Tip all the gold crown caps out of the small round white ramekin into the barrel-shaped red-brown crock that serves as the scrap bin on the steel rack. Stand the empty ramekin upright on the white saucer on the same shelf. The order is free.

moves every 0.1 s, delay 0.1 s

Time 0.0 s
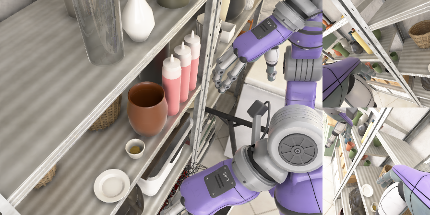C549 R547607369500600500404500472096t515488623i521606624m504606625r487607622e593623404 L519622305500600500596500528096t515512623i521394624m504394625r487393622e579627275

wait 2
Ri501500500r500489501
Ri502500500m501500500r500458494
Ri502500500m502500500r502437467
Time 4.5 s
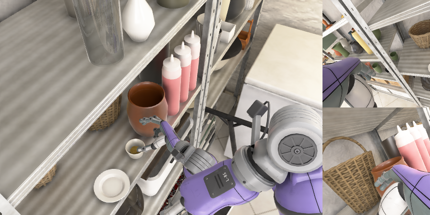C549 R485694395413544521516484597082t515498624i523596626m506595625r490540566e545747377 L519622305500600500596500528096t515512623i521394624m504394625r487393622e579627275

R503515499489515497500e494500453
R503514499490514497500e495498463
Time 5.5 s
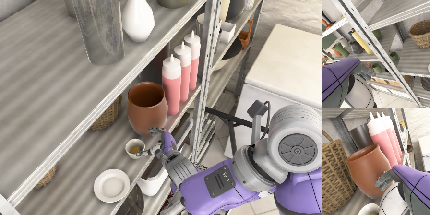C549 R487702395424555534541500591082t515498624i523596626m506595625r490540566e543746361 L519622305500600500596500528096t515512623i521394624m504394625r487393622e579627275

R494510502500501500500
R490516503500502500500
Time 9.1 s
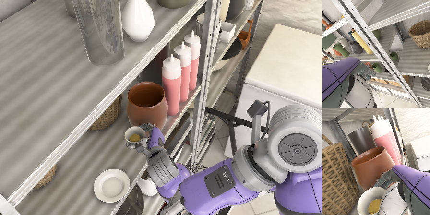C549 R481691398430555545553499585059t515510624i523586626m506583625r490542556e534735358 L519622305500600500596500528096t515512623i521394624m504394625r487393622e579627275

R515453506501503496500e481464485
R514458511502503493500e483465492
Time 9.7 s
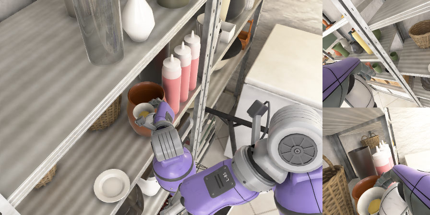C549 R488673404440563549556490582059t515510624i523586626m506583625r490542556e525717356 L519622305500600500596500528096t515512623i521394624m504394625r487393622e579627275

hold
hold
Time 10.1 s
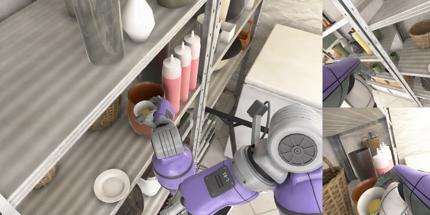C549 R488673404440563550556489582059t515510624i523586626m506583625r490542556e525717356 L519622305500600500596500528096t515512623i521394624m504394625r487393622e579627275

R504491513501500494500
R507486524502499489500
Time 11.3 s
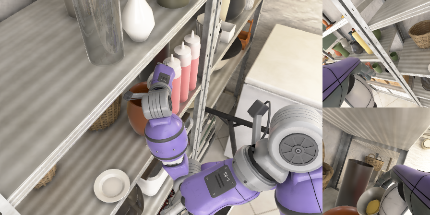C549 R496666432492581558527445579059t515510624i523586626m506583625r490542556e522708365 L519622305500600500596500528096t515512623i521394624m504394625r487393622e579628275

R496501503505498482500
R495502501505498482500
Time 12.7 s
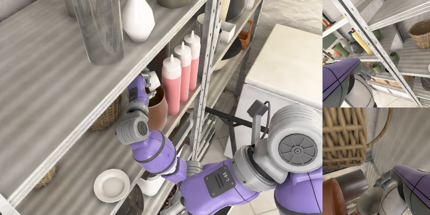C549 R489667431547537580455433558059t515510624i524586626m507583625r490543556e526720371 L519622305500600500596500528096t515512623i521394624m504394625r487393622e579628275

R494501498505498486500
R496500499503499490500
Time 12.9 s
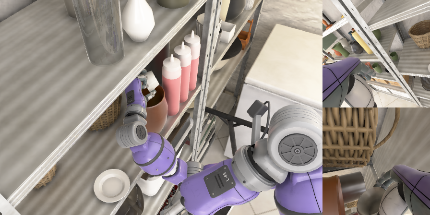C549 R487667430550529582447436555059t515510624i524586626m507582625r490543556e527722371 L519622305500600500596500528096t515512623i521394624m504394625r487393622e579627275

R498500499502499494500
hold
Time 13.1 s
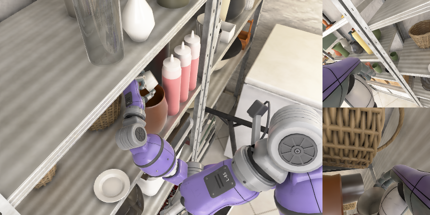C549 R487667430551525583443438553059t515510624i524586626m507582625r490543556e527723372 L519622305500600500596500528096t515512623i521394624m504394625r487393622e579627275

R500500500500500499500
hold
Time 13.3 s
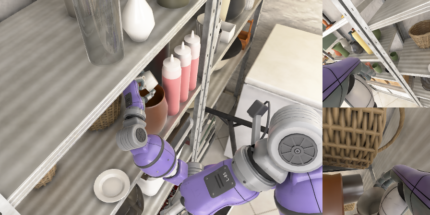C549 R487667430551525583443438554059t515510624i524586626m507582625r490543556e527723372 L519622305500600500596500528096t515512623i521394624m504394625r487393622e579627275

hold
R499499496499499503500
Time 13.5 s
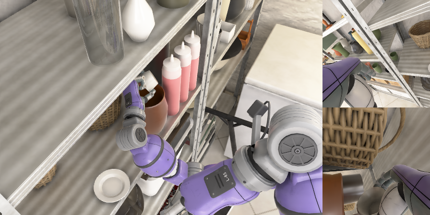C549 R487667430551525582443438554059t515510624i524586626m507582625r490543556e527723372 L519622305500600500596500528096t515512623i521394624m504394625r487393622e579627275

R498499492497498506500
R496499485494497511500
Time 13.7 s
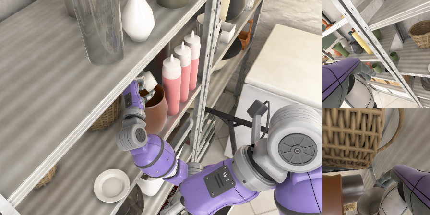C549 R486667429549528583444437554059t515510624i524586626m507582625r490543556e527722370 L519622305500600500596500528096t515512623i521394624m504394625r487393622e579627275

R494500481492496514500
R493500478492495516500
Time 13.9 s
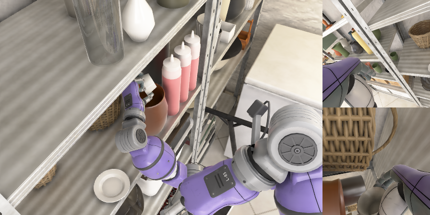C549 R484667424541540582451434557059t515510624i524586626m507582625r490543556e526720367 L519622305500600500596500528096t515512623i521394624m504394625r487393622e579627275

R494500478491495517500
R494500478491495517500t501514499e497490491
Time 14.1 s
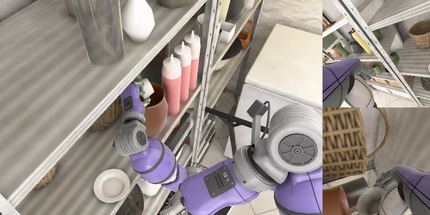C549 R483668420534548581456433559059t515510624i524586626m507582625r490543556e525718363 L519622305500600500596500528096t515512623i521394624m504394625r487393622e579628275

R494502478491496516500e498492494
R494503478490496516500e498493489
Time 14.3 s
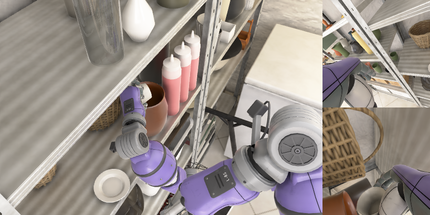C549 R482668415525557578462432562059t515510624i524586626m507582625r490543556e524716362 L519622305500600500596500528096t515512623i521394624m504394625r487393622e579627275

R493504477490496516500
R493504477490496517500
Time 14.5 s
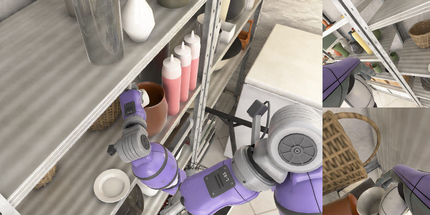C549 R480670410515565574468432566059t515510624i524586626m507582625r490543556e524715358 L519622305500600500596500528096t515512623i521394624m504394625r487393622e579628275

R493505479490496516500
R493507480490496516500
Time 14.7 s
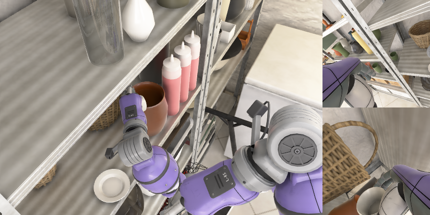C549 R477672404502574568476435572059t515510624i524586626m507582625r490543556e524714354 L519622305500600500596500528096t515512623i521394624m504394625r487393622e579628275

R493507480490496516500
R494508480489497516500
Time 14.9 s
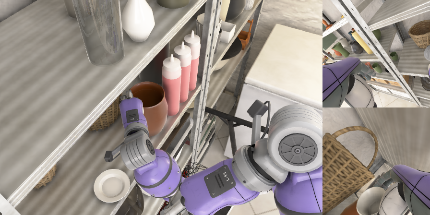C549 R476673401494577563480437575059t515510624i524586626m507582625r490543556e525714351 L519622305500600500596500528096t515512623i521394624m504394625r487393622e579628275

R494509481489497515500
R494510482489497515500
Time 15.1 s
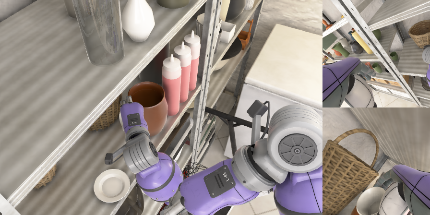C549 R474675396483581556485441580059t515510624i524586626m507582625r490543556e526714348 L519622305500600500596500528096t515512623i521394624m504394625r487393622e579628275

R494511482489497515500
R494511483489497516500e504508496
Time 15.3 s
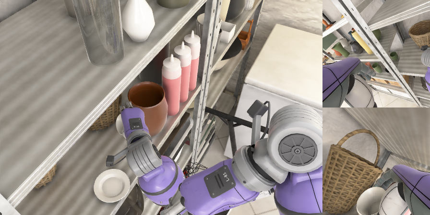C549 R473678392473583549490447584059t515510624i524586626m507582625r490543556e527715344 L519622305500600500596500528096t515512623i521394624m504394625r487393622e579628275

R494511483489497515500e504510501
R494511483488497515500e503511504
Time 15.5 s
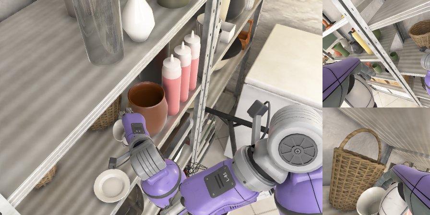C549 R471680388462583541494453588059t515510624i524586626m507582625r490543556e528718345 L519622305500600500596500528096t515512623i521394624m504394625r487393622e579627275

R494512483488497515500e505512500
R494514483488497515500e506514497
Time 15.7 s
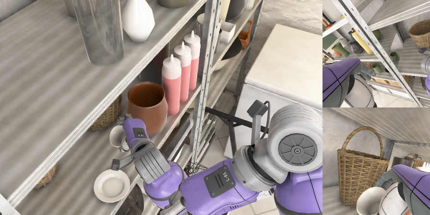C549 R469683384452581533497461592059t515510624i524586626m506582625r490543556e529720345 L519622305500600500596500528096t515512623i521394624m504394625r487393622e579627275

R494514483488497515500e507515500
R494516483488497514500e508517502
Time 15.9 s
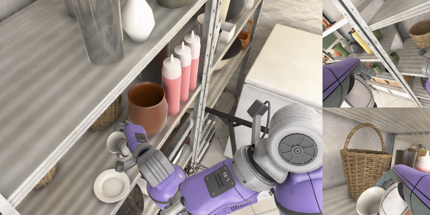C549 R467686380442578525498469595059t515510624i524586626m506582625r490543556e530724345 L519622305500600500596500528096t515512623i521394624m504394625r487393622e579628275

R494516484487497515500e509518504
R494518483487496514500e510520503
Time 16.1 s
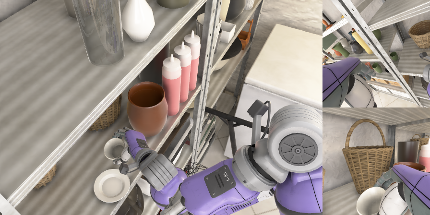C549 R466689376433573516499478598059t515510624i524586626m506582625r490543556e532727346 L519622305500600500596500528096t515512623i521394624m504394625r487393622e579627275

R494518484487496514500e510521505
R494522483487497514500e514524505
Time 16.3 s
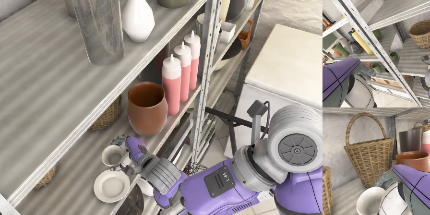C549 R464694371424564505498490599059t515510624i524586626m506582625r490543556e534732346 L519622305500600500596500528096t515512623i521394624m504394625r487393622e579627275

R494528484488497513500e518527508
R495532487492497508500e520527506
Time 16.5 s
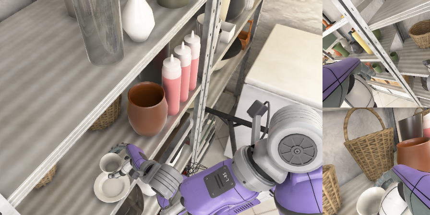C549 R462700367418558498496498600059t515510624i524586626m506582625r490543556e538738348 L519622305500600500596500528096t515512623i521394624m504394625r487393622e579627275

R497534491496497503500e520525503
R498527494
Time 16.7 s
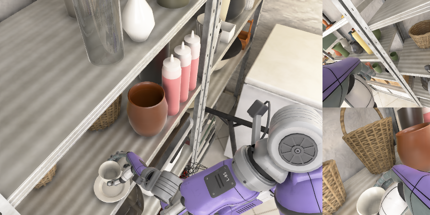C549 R462708365418556495494500600059t515510624i524586626m506582625r490543556e543743349 L519622305500600500596500528096t515512623i521394624m504394625r487393622e579627275

R499516497500499501500
R500507499
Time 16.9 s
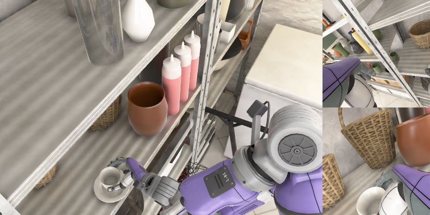C549 R461710365417556495494500600059t515510624i524586626m506582625r490543556e545746349 L519622305500600500596500528096t515512623i521394624m504394625r487393622e579627275

hold
hold
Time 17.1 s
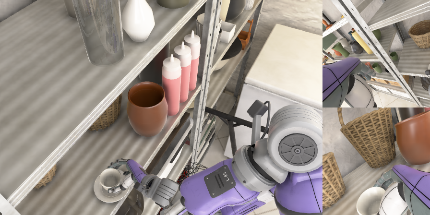C549 R462710365417556495494500600059t515510624i524586626m506582625r490543556e546746349 L519622305500600500596500528096t515512623i521394624m504394625r487393622e579627275

hold
R500501501
R500504501
R500505501e502503506
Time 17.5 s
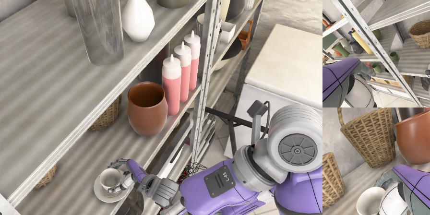C549 R462712365417556495494500600059t515510624i524586626m506582625r490543556e546747349 L519622305500600500596500528096t515512623i521394624m504394625r487393622e579627275

R500505500e500503509
R500505500e500503510
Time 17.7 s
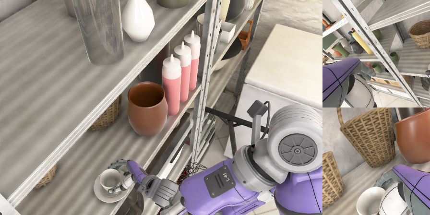C549 R461712365417556495494500600059t515510624i524586626m506582625r490543556e546747351 L519622305500600500596500528096t515512623i521394624m504394625r487393622e579627275

R500505500e501503509
R500504500e502502506
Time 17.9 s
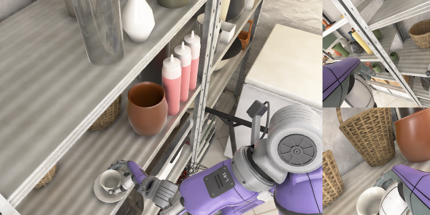C549 R461714365417556495494500600059t515510624i524586626m506582625r490543556e546748353 L519622305500600500596500528096t515512623i521394624m504394625r487393622e579627275

R500505500
R500505500
